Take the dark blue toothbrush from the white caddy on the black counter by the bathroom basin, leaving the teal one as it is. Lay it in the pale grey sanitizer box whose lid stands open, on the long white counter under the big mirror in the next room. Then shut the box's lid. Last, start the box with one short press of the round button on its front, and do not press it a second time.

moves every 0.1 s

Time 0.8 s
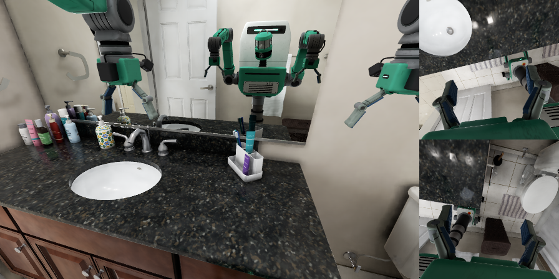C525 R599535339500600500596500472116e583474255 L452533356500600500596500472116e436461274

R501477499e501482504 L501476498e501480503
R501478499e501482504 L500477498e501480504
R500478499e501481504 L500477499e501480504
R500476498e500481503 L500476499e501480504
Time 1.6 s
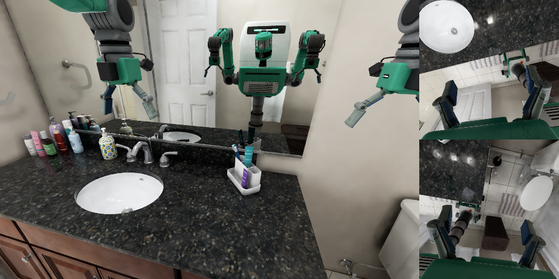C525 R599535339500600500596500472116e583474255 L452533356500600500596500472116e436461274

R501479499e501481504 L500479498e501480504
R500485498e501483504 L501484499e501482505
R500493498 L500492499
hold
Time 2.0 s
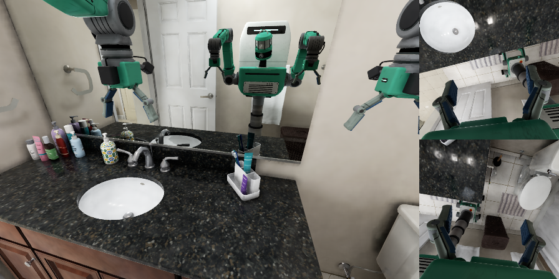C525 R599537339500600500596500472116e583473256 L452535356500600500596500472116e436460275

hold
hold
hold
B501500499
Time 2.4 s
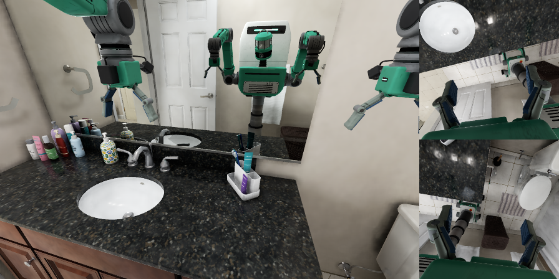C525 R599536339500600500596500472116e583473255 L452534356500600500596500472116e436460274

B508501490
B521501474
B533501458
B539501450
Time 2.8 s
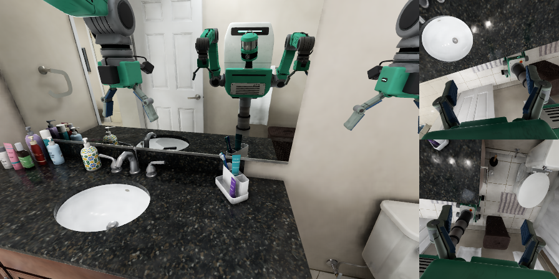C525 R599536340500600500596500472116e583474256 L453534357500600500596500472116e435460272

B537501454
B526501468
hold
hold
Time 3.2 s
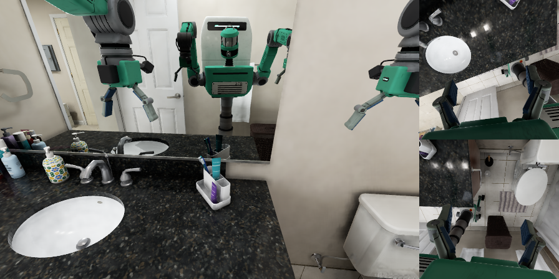C525 R599537339500600499596500472116e583473254 L452534356500600499596500472116e435460273

hold
hold
hold
hold
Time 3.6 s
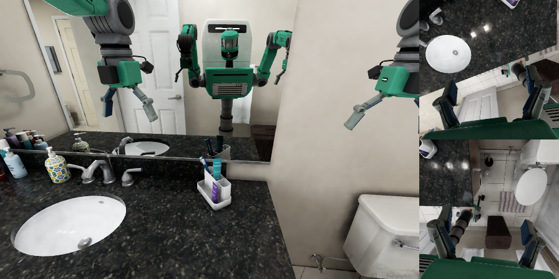C525 R599536339500600500596500472116e583473255 L452534356500600500596500472116e436460274

hold
hold
R494505488 L506506506502496499460
R488512479 L514516516504491497460
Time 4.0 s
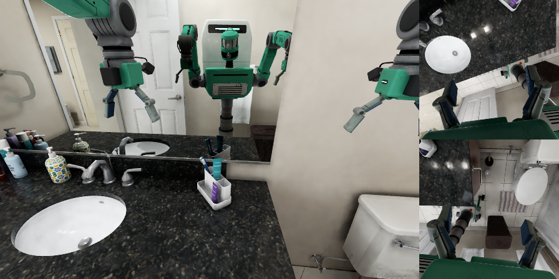C525 R597538337500600500596500472116e583473255 L454536358501600501597499475116e436460275

R482518469 L521525525506487496460
R479521462 L524528529508484495500
R477523458 L526530531509483494500
R477524457 L526531531509483493460
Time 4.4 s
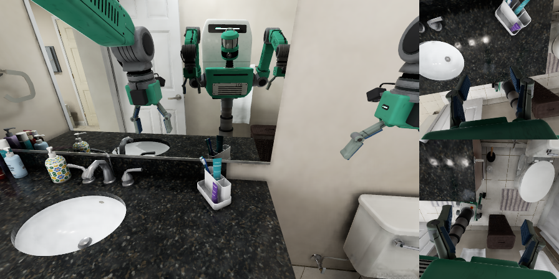C525 R588548322500600500596500472116e578465244 L463548371507599512600494497076e443465284

R477524458 L527531532509483493460
R476524458 L527531532509482494460
R476524458 L526531532510482494460
R476524458 L526531532510482494500
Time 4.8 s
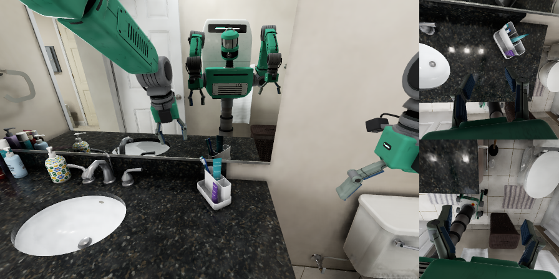C525 R579558305500600500596500472116e572460233 L474562384510596526597485520048e453473293

R476524458 L526531532510482494465
R476524458 L526531533509483494500
R477524458e493496487 L526531532509484494500
R477524459e509497490 L525531531508485495500
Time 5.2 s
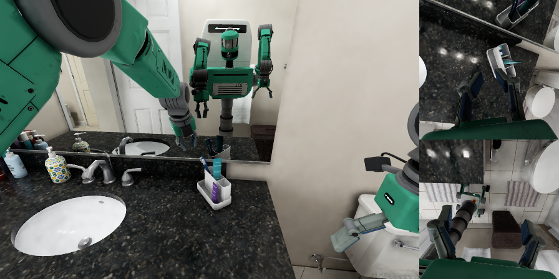C525 R569569289501600500596499472116e567457226 L484575398510592539588474540026e464484301

R477524459e520498494 L524530530506488496500
R478523461e518499498 L524529528505492497500
R482518468e510500500 L520524524
R486513476e504501502 L514518517
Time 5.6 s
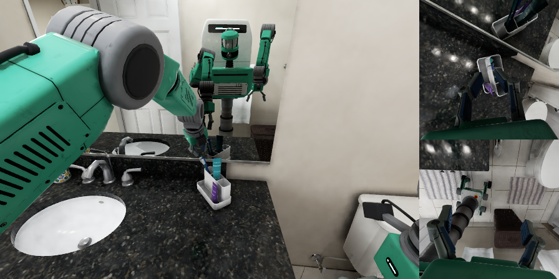C525 R560578274500600500596500472116e571456223 L493587409508590544583469547026e472499309

R492506486e503501503 L507509509
Re503500504
hold
hold
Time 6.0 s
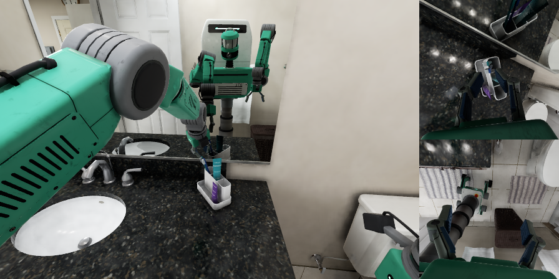C525 R559579272500600500596500472116e572456223 L494589411509589544583469546026e473503311

hold
hold
R499498499 L499497499
L498496498
R499498498
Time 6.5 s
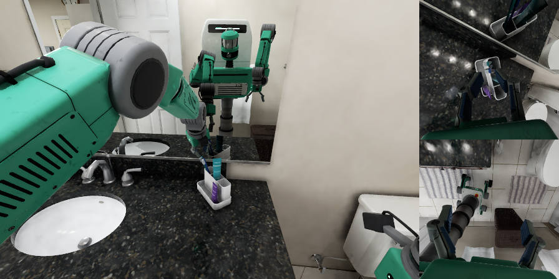C525 R559579272500600500596500472116e572456223 L494588411509589544583469546026e473503311

hold
hold
hold
L501509500500499500500
L503519502500498500500
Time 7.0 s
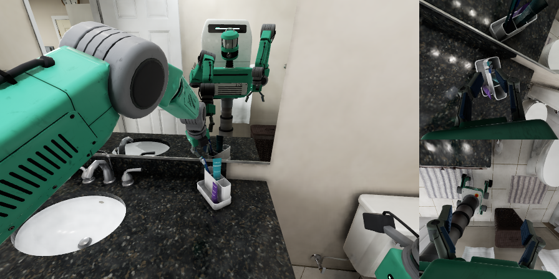C525 R559579272500600500596500472116e572456223 L494589411508589544583469547026e473504311

L504525502500498500500
L504523503500498500500
L504521502
L505519502
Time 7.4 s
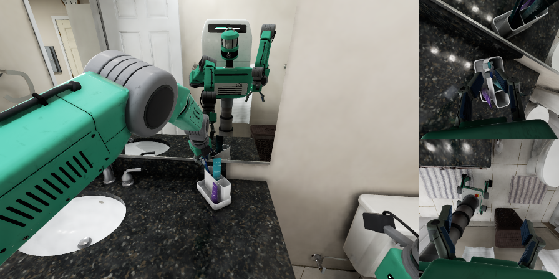C525 R559579272500600500596500472116e572456223 L496600412507590544581469549026e475512314

L505517502
L505515502
L505513502
L505510501
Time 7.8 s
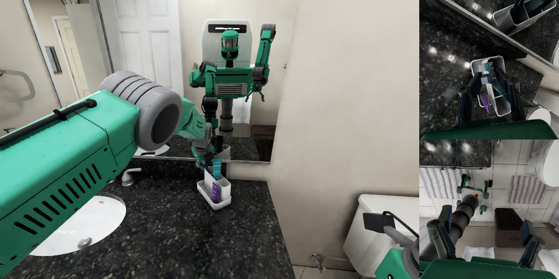C525 R559579272500600500596500472116e572456223 L498607414507590544581469549026e476518316

L503505500
hold
hold
hold
L499498499500500500474
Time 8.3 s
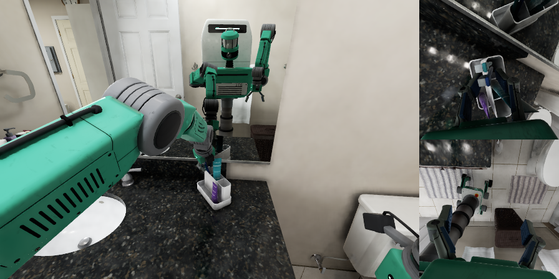C525 R559579272500600500596500472116e572456223 L499609414507589544581469549026e476520317

hold
hold
hold
hold
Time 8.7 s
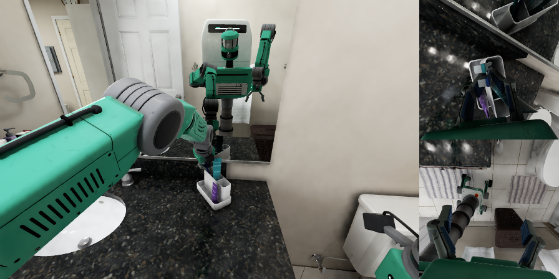C525 R559579272500600500596500472116e572456223 L499608414507589544581469549009e476520317

hold
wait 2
L499489498
L498478497
R499498499 L497467497
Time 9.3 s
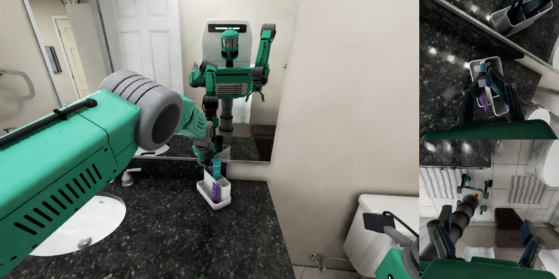C525 R559579272500600500596500472116e572456222 L499603414507589544581469549009e476517316

L497464496
L496458497
L495453496
L490450493
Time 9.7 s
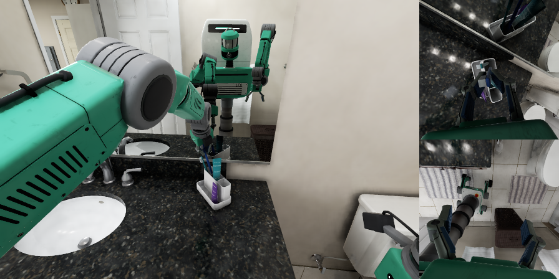C525 R559579272500600500596500472116e572456222 L497586413507589544581469549009e475507312

L485452488
L481460477498500500500
L481470465497501501500
L485485454495501502500
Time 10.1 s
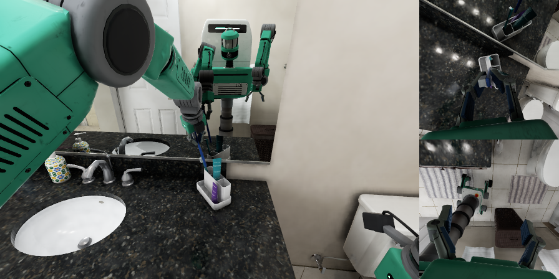C525 R559579272500600500596500472116e572456223 L490572402507590542582470549009e471491303

L491496447494502502500
L494503444493502502500e496474475
L496504444493502502500e494476476
L495504444492501501500e495479476
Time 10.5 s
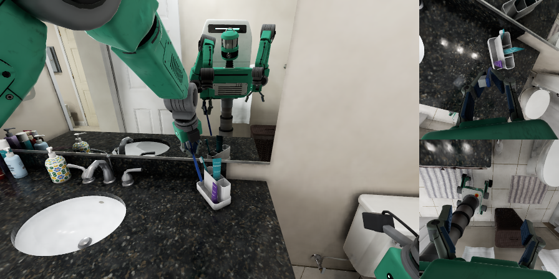C525 R559579272500600500596500472116e572456223 L488573380506594534584477549009e470479292

L495504443492502501500e498481475
L495503443493502502500e494482476
L495503444493502502500e490482478
L494504444493502502500e491484478
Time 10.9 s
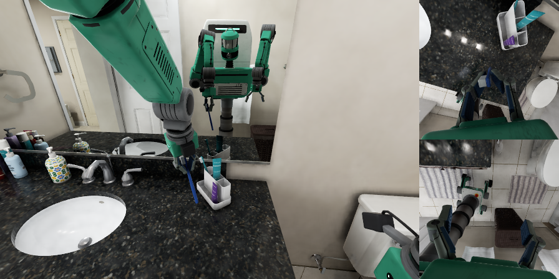C525 R559579272500600500596500472116e572457223 L486575358505597526586483549009e467470280

L494504444493502502500
L494504444493501502500e491487478
L495503444492501501500e487487480
L495503444492502501500e488489480
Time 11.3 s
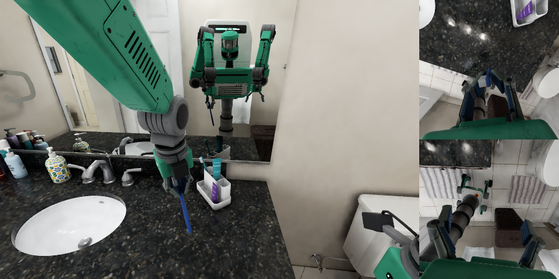C525 R559579272500600500596500472116e572456223 L483576335503599516587489548009e463464270

L494503444493502501500e491490479
L494504444493502502500e487490482
L495503444493502502500e486491483
L495504445493502502500e481492487
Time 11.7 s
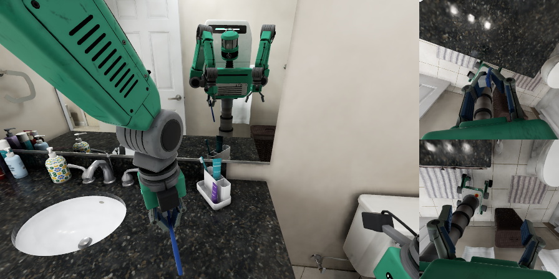C525 R559579273500600500596500472116e572457224 L481578313501600508589496546009e458459261

L495503448493501501500e468492499
L496502456494501501500e463494510
L496501468495501500500e469497512
L497501482497501500500e484499509
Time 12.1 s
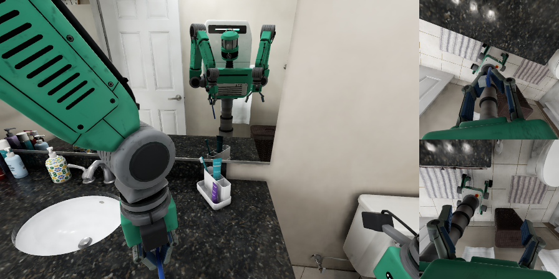C525 R559579273500600500596500472116e572456224 L480579297500600501589500545009e446457261

Le494500506
hold
hold
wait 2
L501499499
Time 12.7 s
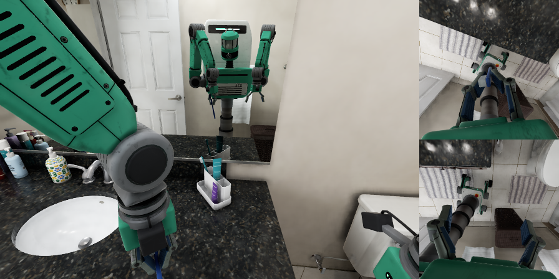C525 R559579273500600500596500472116e572457224 L480580297500600500589500545009e444457262

hold
hold
L500499498
hold
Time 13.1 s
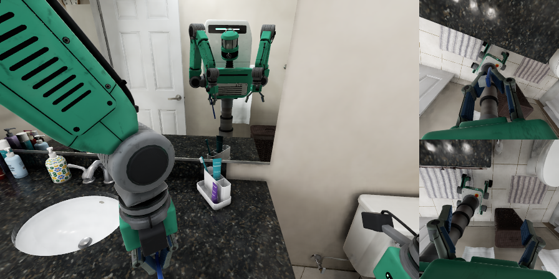C525 R559579273500600500596500472116e572457224 L480580296500600500589500545009e445457262

hold
B500501500
B499504500
B498509501
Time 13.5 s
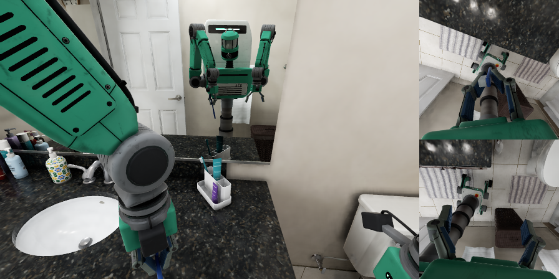C525 R559579273500600500596500472116e572457224 L480580296500600500589500545009e444457262

B496515502
B495521502
B494526503
B493530504
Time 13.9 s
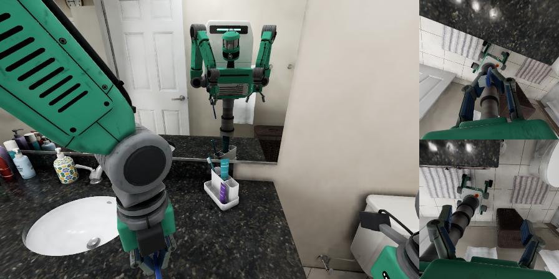C525 R558579273500600500596500472116e571457224 L479580297500600500589500545009e444457262

B491534504
B490539504
B489543505
B488547506
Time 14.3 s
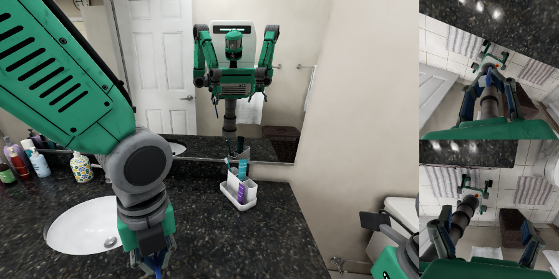C525 R558579273500600500596500472116e573457224 L479580297500600500589500545009e445457262

B487551506
B486556506
B485559507
B484562508
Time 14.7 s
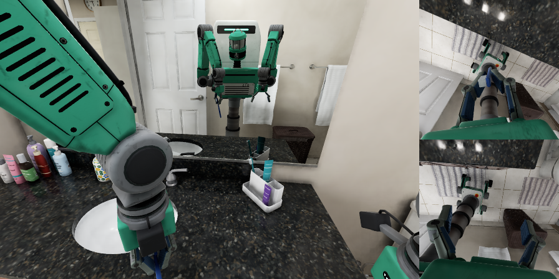C525 R558579273500600500596500472116e574457224 L479580297500600500589500545009e446457262

B484565508
B483568508
B483570508
B482572508
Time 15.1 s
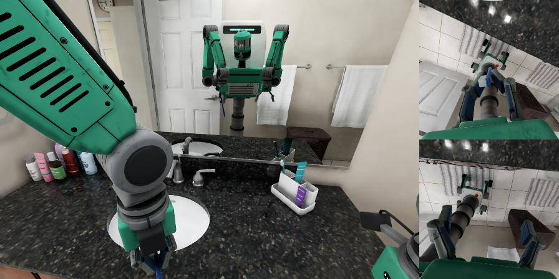C525 R559579273500600500596500472116e575457224 L480580297500600500589500545009e447457262

B482574508
B481575509
B480577509
B480577509
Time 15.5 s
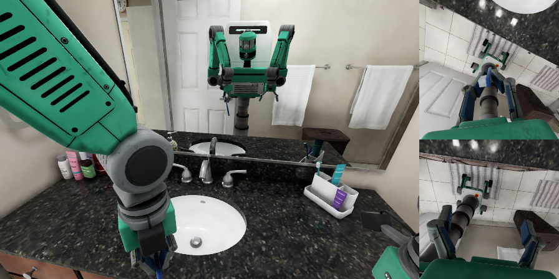C525 R559579273500600500596500472116e575457224 L480580296500600500589500545009e448457262

B480577509
B481577509
B481577509
B481576509
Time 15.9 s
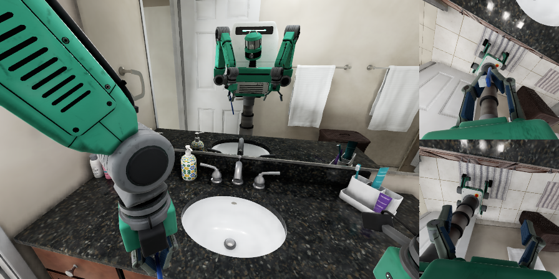C525 R559579273500600500596500472116e576457223 L480580296500600500589500545009e449457262

B481574509
B481573509
B482572509
B482570508
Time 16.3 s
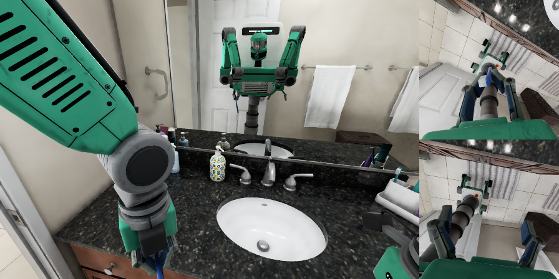C525 R559579273500600500596500472116e576457223 L480580296500600500589500545009e449457262

B483568508
B484565508
B485561507
B485557507
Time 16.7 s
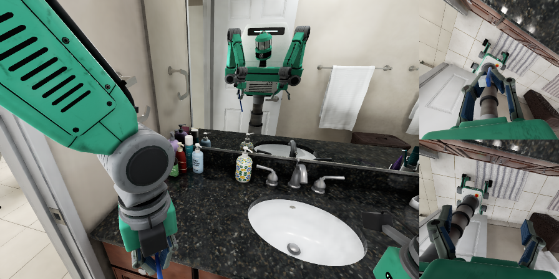C525 R559579273500600500596500472116e576457223 L480580296500600500589500545009e449457261

B486554506
B488551506
B489547505
B489542505
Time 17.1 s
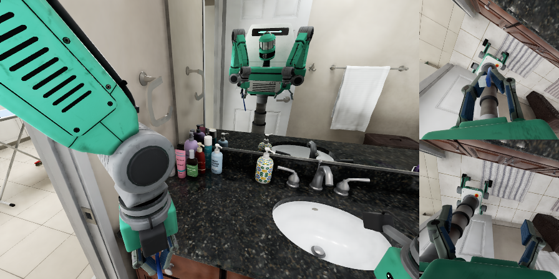C525 R560579273500600500596500472116e575457223 L481580296500600500589500545009e448457261

B490538505
B492533504
B493529503
B494523503
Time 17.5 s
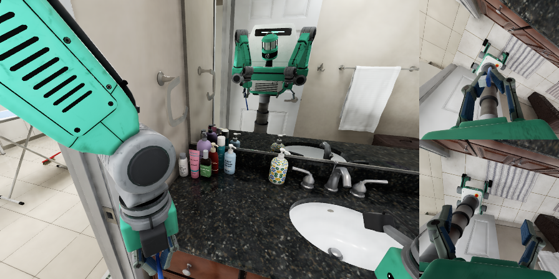C525 R560579273500600500596500472116e575457223 L481580296500600500589500545009e447457261

B495518502
B497513502
B498509501
hold
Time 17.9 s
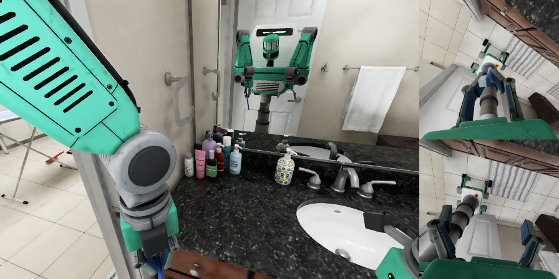C525 R560579272500600500596500472116e574457224 L481580296500600500589500545009e446457261

hold
hold
hold
B500503500
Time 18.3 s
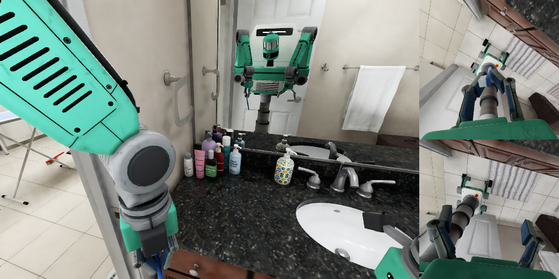C525 R559579273500600500596500472116e572457224 L480580296500600500589500545009e445457262

B500507500
B500511500
B500515500
B500520500
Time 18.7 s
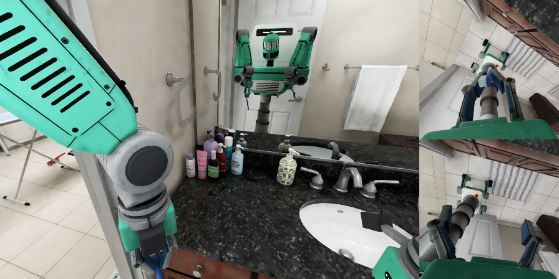C525 R559579273500600500596500472116e572457224 L480580297500600500589500545009e444457262

B500524500
B500528500
B500532500
B500536500
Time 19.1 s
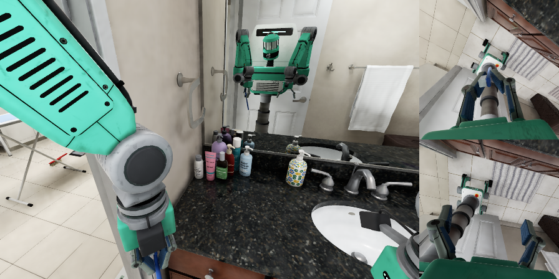C525 R558579273500600500596500472116e572457224 L479580297500600500589500545009e445457262

B500540500
B500544499
B500548499
B500551500
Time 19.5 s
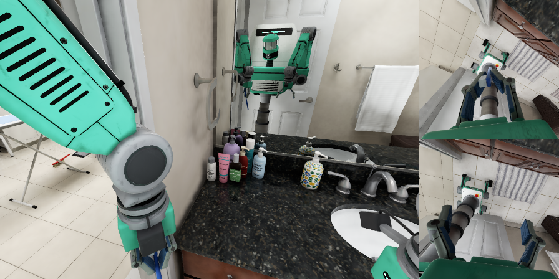C525 R558579273500600500596500472116e573457224 L479580297500600500589500545009e445457261

B500555500
B501558500
B501561500
B500563500
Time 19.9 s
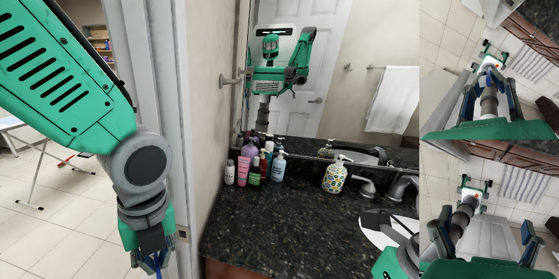C525 R558579273500600500596500472116e574457223 L479580297500600500589500545009e446457261

B500566500
B500569500
B500571500
B500573499
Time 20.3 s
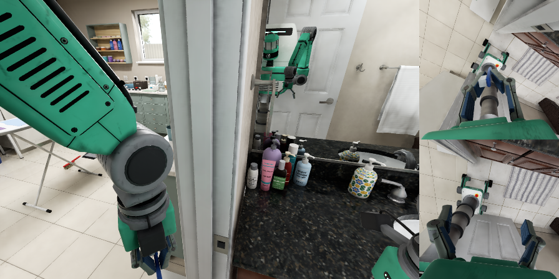C525 R559579273500600500596500472116e574457223 L480580297500600500589500545009e447457261

B501575499
B501576500
B500577500
B500579500
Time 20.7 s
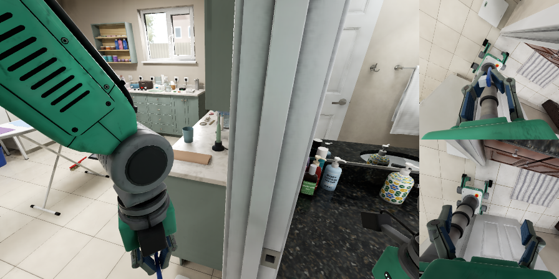C525 R559579273500600500596500472116e575457223 L480580296500600500589500545009e448457261

B500580500
B500580500
B500581499
B501580499
